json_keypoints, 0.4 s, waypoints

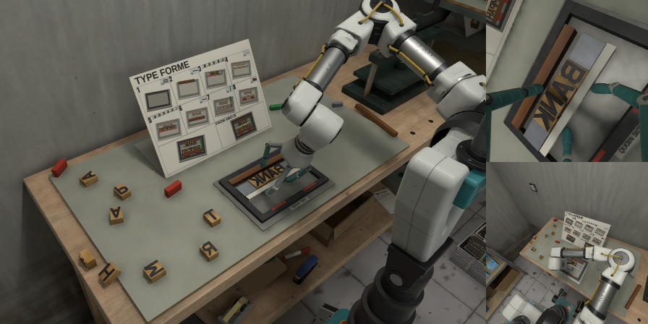R 418 55 43, 42 -1 -91, -91 3 -42, 84, tips 0 -48 200, 42 24 200, -42 24 199. Base. Camera -117 706 854, 53 -52 -67, -66 -75 5
{"arm": {"points": [367.5, 56.3, 151.8, 465.3, 53.5, 64.9, 371.0, 56.1, 21.1], "thumb": [0.0, -48.4, 199.9], "index": [41.9, 24.3, 199.8], "middle": [-41.8, 24.2, 199.5]}, "base": [0.0, 0.0, 0.000]}

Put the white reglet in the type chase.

{"arm": {"points": [384.1, 57.2, 152.1, 482.2, 54.4, 65.5, 387.6, 57.1, 21.2], "thumb": [0.0, -48.7, 199.9], "index": [42.3, 24.3, 199.8], "middle": [-42.1, 24.2, 199.5]}, "base": [-0.1, -0.1, 0.000]}
